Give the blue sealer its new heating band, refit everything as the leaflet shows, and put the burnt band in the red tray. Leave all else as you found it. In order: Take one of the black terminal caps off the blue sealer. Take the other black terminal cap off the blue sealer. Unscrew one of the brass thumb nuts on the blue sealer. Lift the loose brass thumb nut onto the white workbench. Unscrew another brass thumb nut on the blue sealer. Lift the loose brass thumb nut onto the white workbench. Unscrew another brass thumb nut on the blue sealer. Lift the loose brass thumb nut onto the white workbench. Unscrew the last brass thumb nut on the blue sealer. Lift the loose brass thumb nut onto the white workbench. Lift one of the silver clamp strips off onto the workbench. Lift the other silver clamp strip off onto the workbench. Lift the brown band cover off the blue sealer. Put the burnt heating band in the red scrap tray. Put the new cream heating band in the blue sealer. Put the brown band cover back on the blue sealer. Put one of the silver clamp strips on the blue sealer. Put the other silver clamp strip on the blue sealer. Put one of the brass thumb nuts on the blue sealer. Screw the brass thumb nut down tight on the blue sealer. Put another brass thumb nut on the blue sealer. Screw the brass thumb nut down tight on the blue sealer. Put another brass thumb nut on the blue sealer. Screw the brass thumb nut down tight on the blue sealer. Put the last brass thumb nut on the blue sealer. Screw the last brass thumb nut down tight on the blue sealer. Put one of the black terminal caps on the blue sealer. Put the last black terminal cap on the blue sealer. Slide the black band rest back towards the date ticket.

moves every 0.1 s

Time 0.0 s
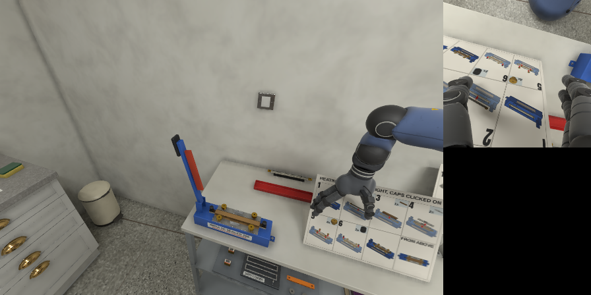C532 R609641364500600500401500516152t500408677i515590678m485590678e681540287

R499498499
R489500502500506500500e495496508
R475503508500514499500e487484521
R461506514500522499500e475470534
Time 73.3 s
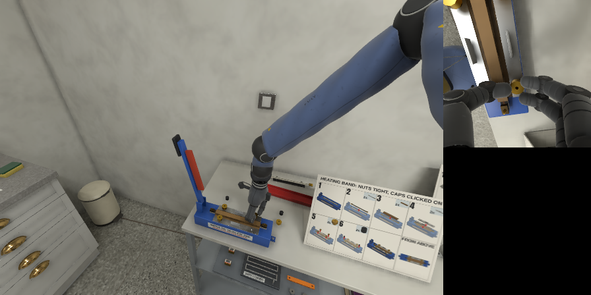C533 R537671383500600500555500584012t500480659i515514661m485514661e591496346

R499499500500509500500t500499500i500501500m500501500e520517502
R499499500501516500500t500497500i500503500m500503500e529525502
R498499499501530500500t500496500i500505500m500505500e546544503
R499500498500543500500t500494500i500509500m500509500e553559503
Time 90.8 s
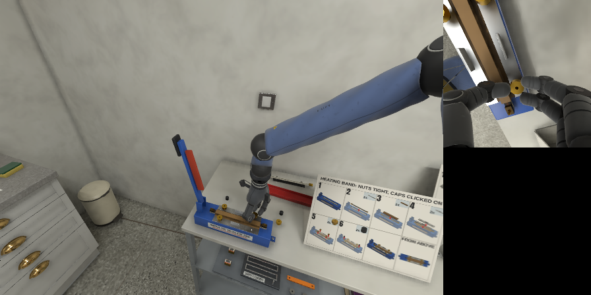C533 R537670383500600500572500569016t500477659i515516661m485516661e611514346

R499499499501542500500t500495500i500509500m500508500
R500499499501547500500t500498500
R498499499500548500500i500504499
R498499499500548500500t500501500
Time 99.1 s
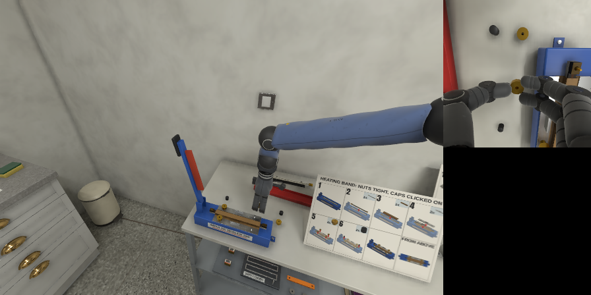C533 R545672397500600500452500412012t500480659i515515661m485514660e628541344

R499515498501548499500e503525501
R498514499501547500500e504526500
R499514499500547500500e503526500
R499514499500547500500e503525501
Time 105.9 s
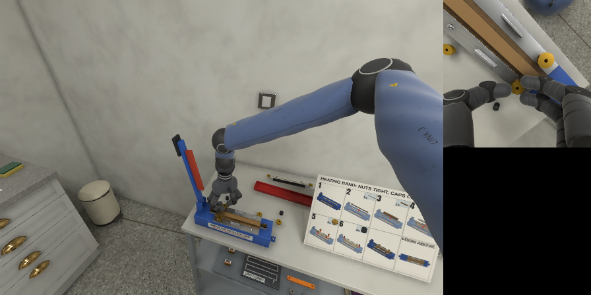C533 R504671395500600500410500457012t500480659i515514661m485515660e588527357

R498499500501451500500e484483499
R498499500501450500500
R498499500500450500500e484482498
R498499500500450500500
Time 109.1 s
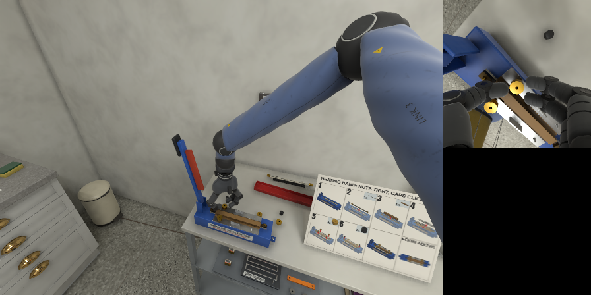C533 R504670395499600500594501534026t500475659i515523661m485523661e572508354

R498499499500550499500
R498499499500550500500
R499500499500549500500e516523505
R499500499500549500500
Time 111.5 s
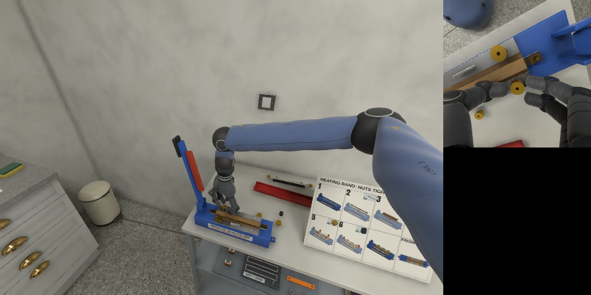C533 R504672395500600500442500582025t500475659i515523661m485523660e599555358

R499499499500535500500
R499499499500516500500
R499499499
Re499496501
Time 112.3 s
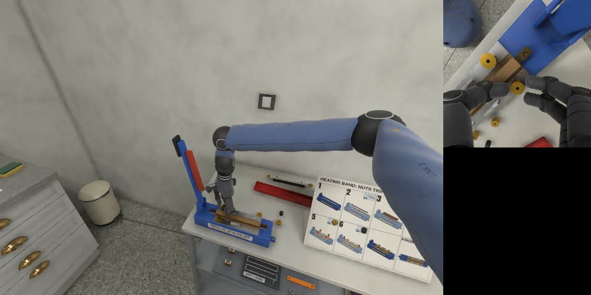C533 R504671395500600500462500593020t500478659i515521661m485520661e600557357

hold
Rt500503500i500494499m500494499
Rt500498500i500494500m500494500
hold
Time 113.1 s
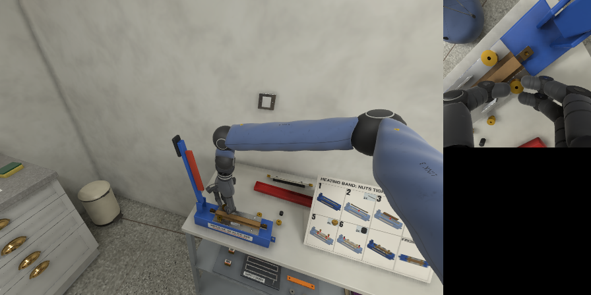C533 R504671395500600500450500587013t500478659i515515660m485512662e600557357

R498499497500456499500t500504499i500498499m500497497
R498499497500452499500t500507497i500495498m500496496e495485501
R498499497500451500500t500509496i500492497m500494495
R498499497500451500500
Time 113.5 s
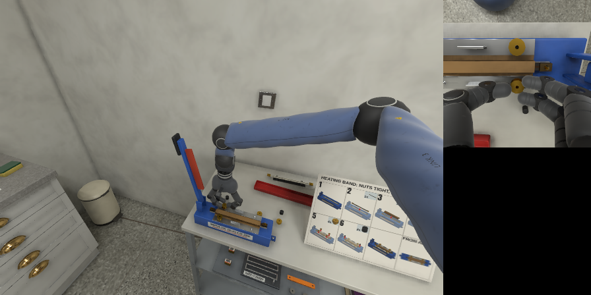C533 R504669395500600500405500531012t500480659i515517661m485512661e598549357

R498499497500451500500e493484501
R498499497500452499500
R499499497500451499500i500491496
R499499497500451500500e493485500
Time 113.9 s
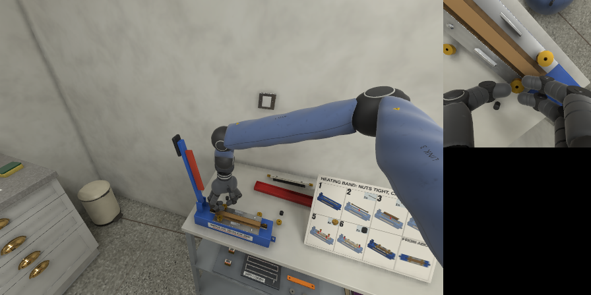C533 R504670395500600500409500458012t500480659i515516661m485512661e596542358

R500499498500452500500
R500499498500452500500
R500499498500451500500e490485500
R500499498500451499500
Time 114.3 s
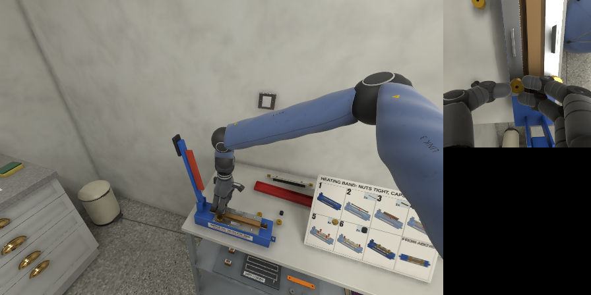C533 R504671395500600500461500408012t500480659i515516661m485512661e592534358

R500499499500452500500e489482499
R500499499500452500500
R500499499500451500500
R500499500500451499500
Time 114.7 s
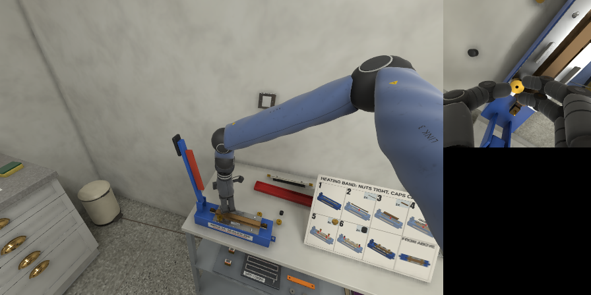C533 R504670395500600500534500406012t500480659i515516661m485512661e588526357

R500499500500451499500e484482499
R500499500500450500500
R500499500500449500500e484480497
R500499501500449500500
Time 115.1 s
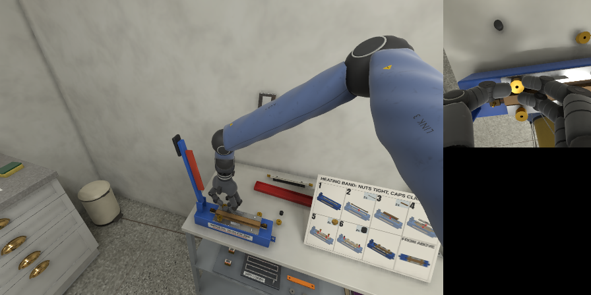C533 R504670395500600500590500456012t500480659i515516661m485512661e581517356

R499499501500449499500
R499499501500449500500
R499499501500449500500m500494497e479482496
R499499501500449500500
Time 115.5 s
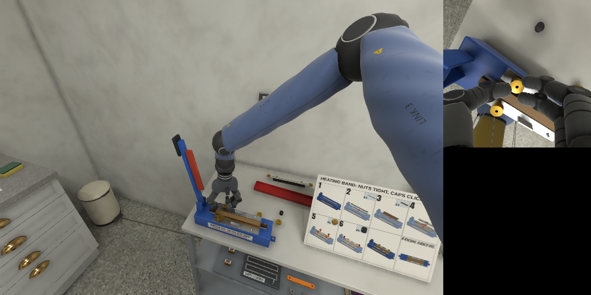C533 R504670395500600500595500532012t500480659i515516661m485512661e573508354

R498499501500449499500
R498499501500449500500
R498499501500459500500
R498499501500479500500e487494498
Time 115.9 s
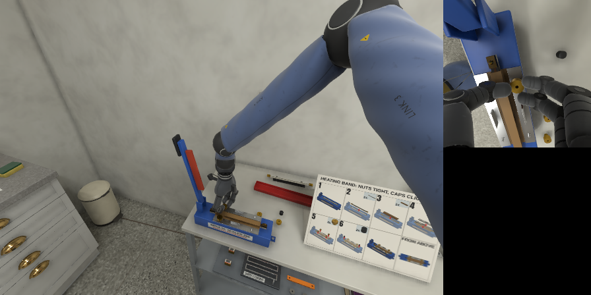C533 R504670395500600500555500583012t500479659i515516661m485512661e564501352

hold
hold
R497499500501501500500t500507496i500493496m500496498e504506503
R497499500501503500500t500503499i500497499m500498500e508509504
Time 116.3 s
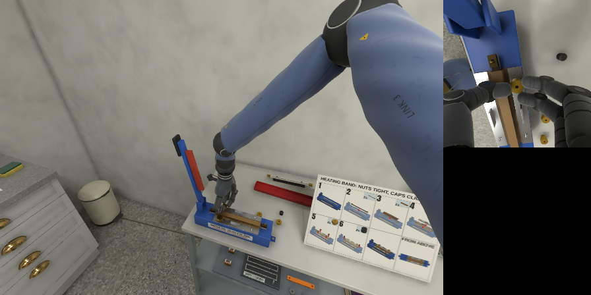C533 R504671395500600500555500584012t500480659i515516661m485512661e563501352

R497499500500508500500t500499500i500501500m500501500e508510504
R497499500500516500500t500498500i500502500m500502500
R497499500500531500500t500496500i500504500m500504500
R498499500500545500500t500495500i500505500m500505500
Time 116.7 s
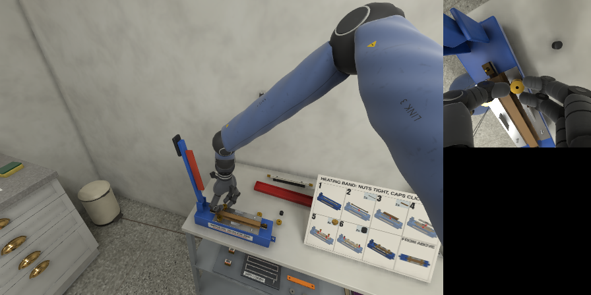C533 R504670395500600500581500559018t500477659i515519661m485515662e569504353

R499500500501551500500i500506500m500511499
R499499499501552500500t500499500m500509499e519522506
R499499498500550500500i500502499m500506499
R499499499500549500500t500501500m500501499
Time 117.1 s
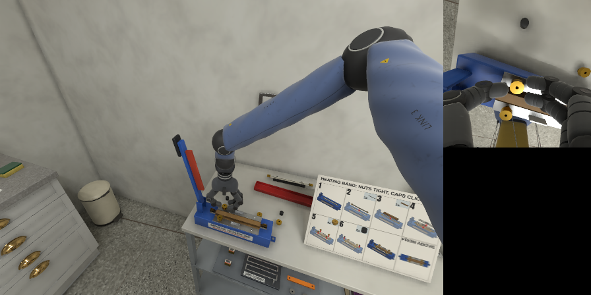C533 R504671395500600500599500484026t500475659i515523661m485524660e578513355

R498500499500549500500e515521504
R499499499500549500500
R498499499500548500500
R499500499500548500500
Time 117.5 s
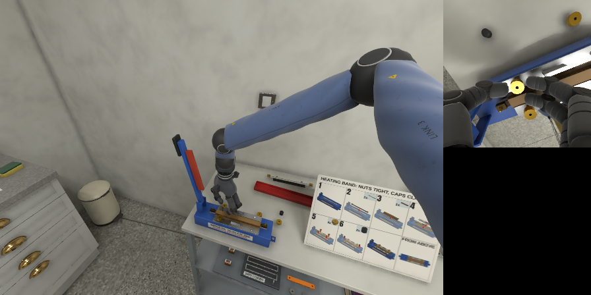C533 R504670395499600500568500427025t500475659i515523660m485523660e586522357

R499499499500549499500e510521503
R499499499500549499500
R498499499501549500500
R498500499501549500500e509521502
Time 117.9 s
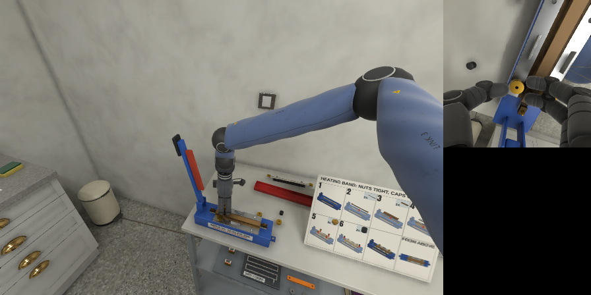C533 R504670395500600500489500401025t500475659i515523660m485523660e591531357

R499499499500549500500
R499499500500548500500
R499500499500549500500e507518501
R499499499500549500500
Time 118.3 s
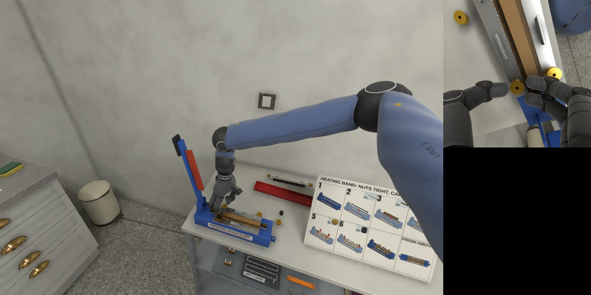C533 R504670395500600500424500436025t500475659i515523660m485523660e595539358

R498499499500548500500
R499500498500549499500
R499499499500549499500e502518501
R499499499500547500500
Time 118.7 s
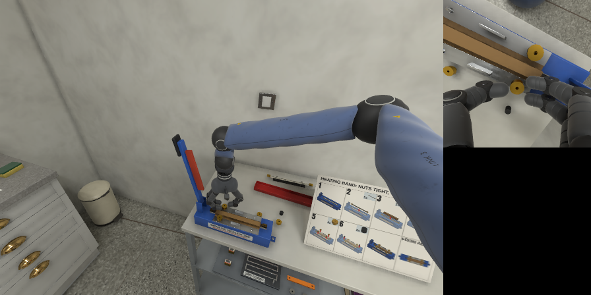C533 R504670395500600500400500506025t500475659i515523660m485523660e597548358

R499499499500546500500e503515500
R499499499500547500500
R498499499501547500500
R499500499501546500500
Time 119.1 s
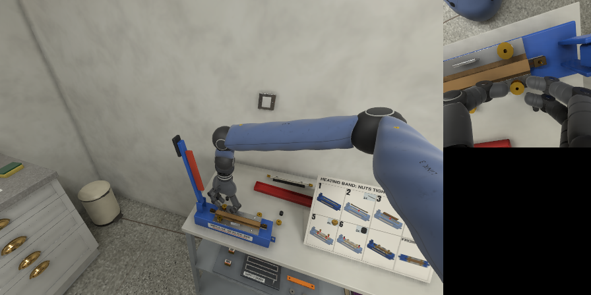C533 R504671395500600500429500570025t500475659i515523660m485523660e600555358

R499499499500547500500
R499499499500539500500e501510500
R499499499500520499500
hold
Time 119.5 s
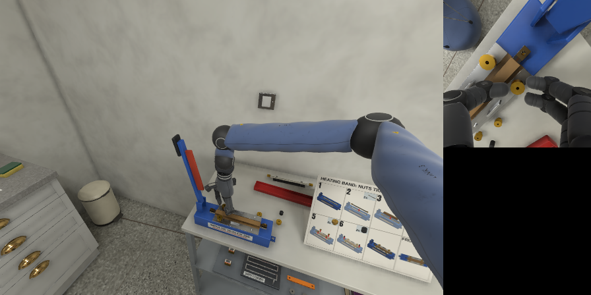C533 R504670395500600500468500595025t500475659i515523660m485523660e600559357

hold
hold
Rt500505500i500495500m500495500
hold
Rt500505500i500495500
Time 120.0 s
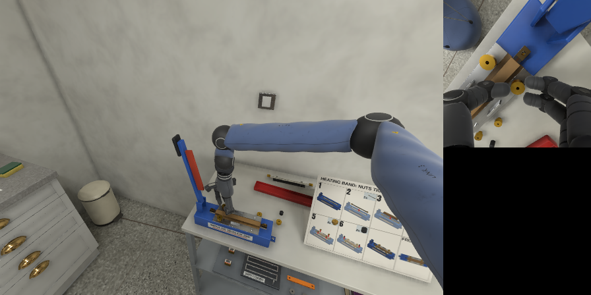C533 R504671395500600500467500594019t500479659i515520660m485520660e600559357

Rt500503500i500495500m500495500
Rt500503500i500495500m500495500
Rt500498500i500495500m500495500
Ri500495500m500500501
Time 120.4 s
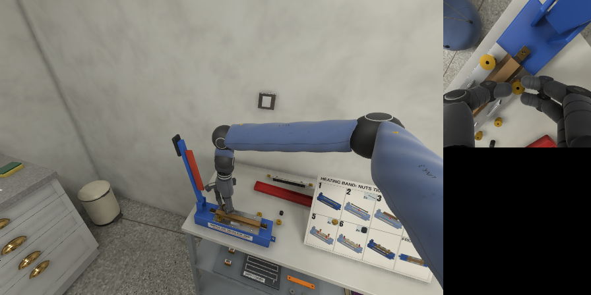C533 R504670395500600500467500594013t500480659i515514660m485516660e600559358

Rt500501499i500499499m500499499
Rt500505498i500498498m500497498
Rt500507496i500496497m500495497
Rt500506497i500496498
Rm500495498
R499499499500493500500t500505498
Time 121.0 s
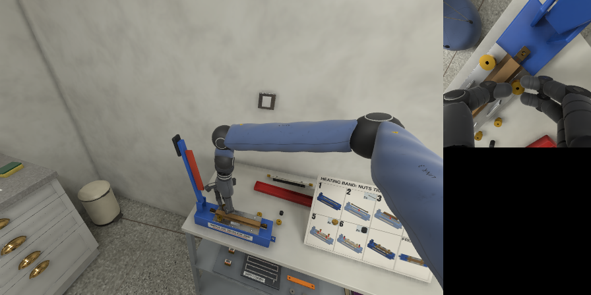C533 R504671395500600500465500594012t500481659i515514660m485516660e600559357

R499499499500475500500
R499499499500459500500e500489501
R499499500500453500500
R499499500500452500500t500506497i500495497m500494497e498486500
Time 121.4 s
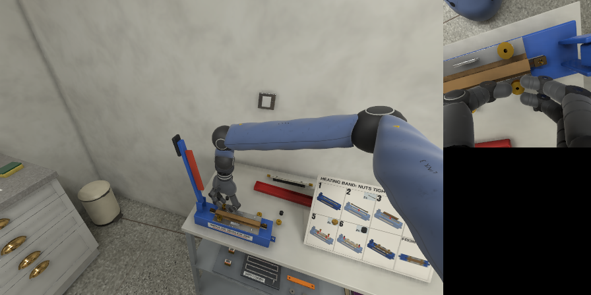C533 R504670395500600500418500557012t500481659i515514660m485516660e599554358

R499499500500452500500t500507496
R499499500500451500500m500494497
R498499500500452500500e495483501
R498499500500452500500
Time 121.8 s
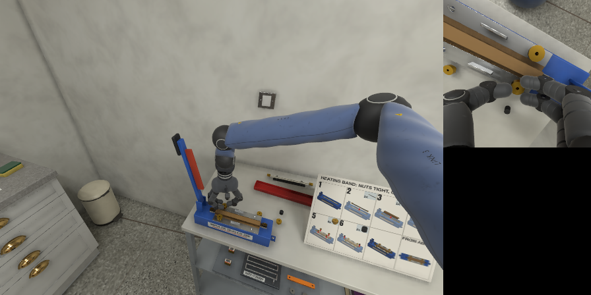C533 R504670395500600500401500485012t500481659i515514660m485516660e598547358

R498499500500451499500
R498498499500451500500
R498499499500451500500e492483500
R498499499500452500500
